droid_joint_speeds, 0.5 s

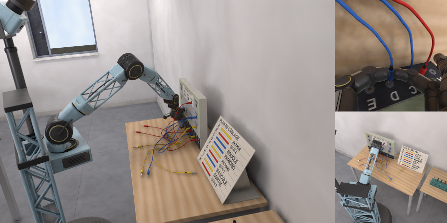R joints 13 52 28 90 -25 18 -48, 903 135 41, 39 24 -89, 27 89 36, 5, tips 0 -16 159, 30 95 176, 0 13 161, -30 94 176. Torso joints 471. Base. Camera -82 -1439 888, 45 81 -37, 86 -51 -7

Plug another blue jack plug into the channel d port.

[-0.03, -0.01, -0.04, 0.01, -0.03, -0.05, 0.00, 1.00, 0.000, 0.000, 0.000, 0.000, 0.000, 0.000, 0.000, 0.000, 0.000, 0.000, 0.000, 0.000, 0.000, 0.000, 0.000, 0.000]
